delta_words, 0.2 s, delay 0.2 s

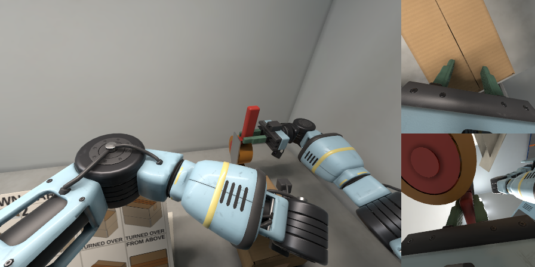R 146 299 416, -98 0 -18, 18 4 -98, 22. L 194 442 196, 20 90 39, 89 0 -46, 55. Base. Head 0 34. Camera 1361, 0 56 83, 100 0 0

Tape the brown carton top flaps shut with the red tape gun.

R right 2 up 22 near 3 tipnear 1 close 22 L right 1 down 6 away 1 tipaway 0 E500500
